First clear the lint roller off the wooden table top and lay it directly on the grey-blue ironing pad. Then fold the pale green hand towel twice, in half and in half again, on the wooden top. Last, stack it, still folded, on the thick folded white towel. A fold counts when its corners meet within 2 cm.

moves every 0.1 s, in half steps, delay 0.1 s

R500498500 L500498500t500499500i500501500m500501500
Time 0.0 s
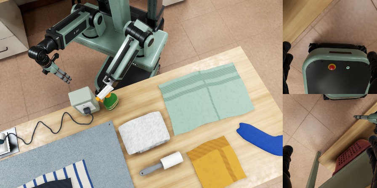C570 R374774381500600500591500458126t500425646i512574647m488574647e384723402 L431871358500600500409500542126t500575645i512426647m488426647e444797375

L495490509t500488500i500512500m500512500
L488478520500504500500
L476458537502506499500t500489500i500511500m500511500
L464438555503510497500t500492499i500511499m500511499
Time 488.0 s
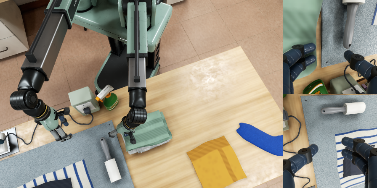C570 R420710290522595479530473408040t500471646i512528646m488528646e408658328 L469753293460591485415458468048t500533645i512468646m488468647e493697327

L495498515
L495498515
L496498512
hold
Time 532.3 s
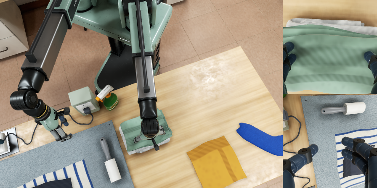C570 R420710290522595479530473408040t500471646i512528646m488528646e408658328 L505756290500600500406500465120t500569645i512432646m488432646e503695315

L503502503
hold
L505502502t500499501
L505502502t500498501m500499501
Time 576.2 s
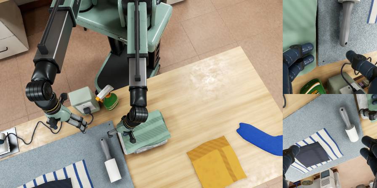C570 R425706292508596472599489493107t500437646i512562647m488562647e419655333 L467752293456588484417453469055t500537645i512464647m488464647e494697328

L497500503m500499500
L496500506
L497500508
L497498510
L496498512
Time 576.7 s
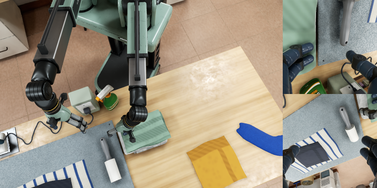C570 R425706292508596472599489493107t500437646i512562647m488562647e419655333 L467752294456589484417453469056t500537645i512464647m488464647e493697328

L496498512
L495498510
L497498510
hold
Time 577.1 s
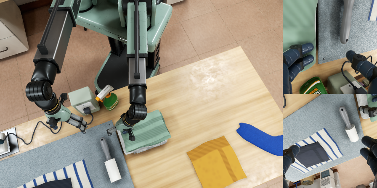C570 R425706292508596472599489493107t500437646i512562647m488562647e419655333 L466752295456588484417453469056t500537645i512464647m488464647e493697330

hold
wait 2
L498482501
L498466501
L503448497
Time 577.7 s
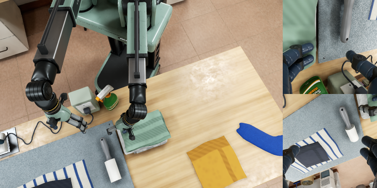C570 R425706292508596472599489493107t500437646i512562647m488562647e419655333 L466751296456588484417453469056t500537645i512464647m488464647e493697331

L508444488499500503500
L522454463495500509500
L536470439493500516500
L552486413492500523500
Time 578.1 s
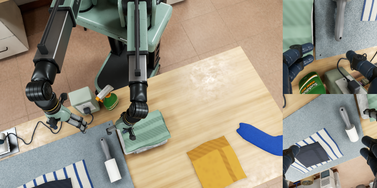C570 R425706292508596472599489493107t500437646i512562647m488562647e419655333 L468743294455588483418452469056t500537645i512464647m488464647e495690329

L562494396491500527500
L566498388489500528500
L567500387488500529500
L566508394488500529500
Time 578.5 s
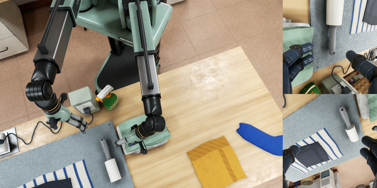C570 R425706292508596472599489493107t500437646i512562647m488562647e419655333 L477741277443579479426439472056t500537645i512464647m488464647e508693315

L561518405488498529500
L551534426488498529500
L540550448489498528500
L531566470489500526500
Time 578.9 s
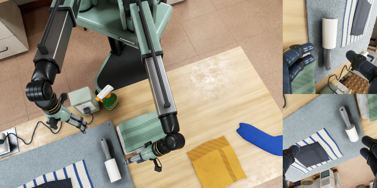C570 R425706292508596472599489493107t500437646i512562647m488562647e419655333 L487744260430567474437426477056t500537645i512464647m488464647e524701300

L524574484491500525500
L519568493491500521500
L513554495494498517500
L507532497495498510500
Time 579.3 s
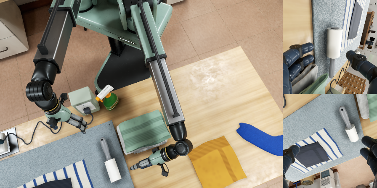C570 R425706292508596472599489493107t500437646i512562647m488562647e419655333 L492756256421554471449416481056t500537645i512464647m488464647e533718297

hold
hold
hold
L501480504501500497500
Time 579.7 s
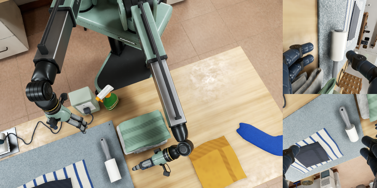C570 R425706292508596472599489493107t500437646i512562647m488562647e419655333 L493760255419550469454413482056t500537645i512464647m488464647e535724298

L507458506500500496500
L514428507502500493500
L521410511505502490500
L530400516506502487500
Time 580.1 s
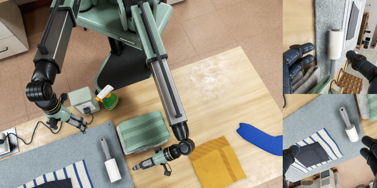C570 R425706292508596472599489493107t500437646i512562647m488562647e419655333 L494754256420552469452414482056t500537645i512464647m488464647e535718298

L544402525505500485500
L564418542504500488500
L583436558505500490500
L599460571503500490500
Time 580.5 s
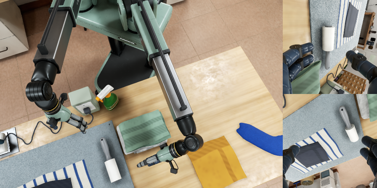C570 R425706292508596472599489493107t500437646i512562647m488562647e419655333 L501738260424559471445419480056t500537645i512464647m488464647e539701301

L608476578503500490500
L610486582503502492500
L610490582503502492500
L610490582503500492500
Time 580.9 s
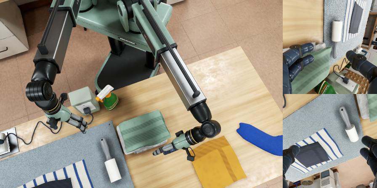C570 R425706292508596472599489493107t500437646i512562647m488562647e419655333 L519733272427563472441422478056t500537645i512464647m488464647e552695312

L611492581503500492500
L611490581503500492500
L609490580503502492500
L604490577503502492500
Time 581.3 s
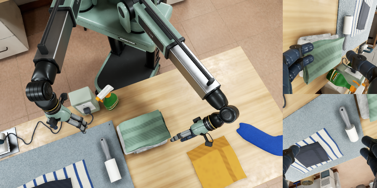C570 R425706292508596472599489493107t500437646i512562647m488562647e419655333 L539732286430566473438425477056t500537645i512464647m488464647e567692323

L594492570503502492500
L576494556504500494500
L555494541502500495500
L528496523
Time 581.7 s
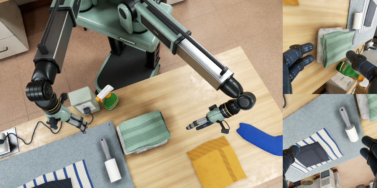C570 R425706292508596472599489493107t500437646i512562647m488562647e419655333 L556731298433570475434428476056t500537645i512464647m488464647e580689333

hold
L501498504
hold
hold
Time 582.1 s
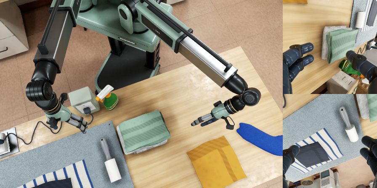C570 R425706292508596472599489493107t500437646i512562647m488562647e419655333 L560731301434571475434429476056t500537645i512464647m488464647e583689335

hold
hold
hold
hold
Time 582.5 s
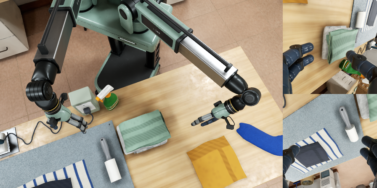C570 R425706292508596472599489493107t500437646i512562647m488562647e419655333 L560731301434571475434429476056t500537645i512464647m488464647e583689335

hold
hold
hold
hold
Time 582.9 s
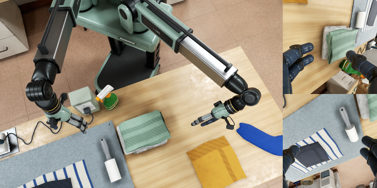C570 R425706292508596472599489493107t500437646i512562647m488562647e419655333 L560731301434571475434429476056t500537645i512464647m488464647e583689335

done
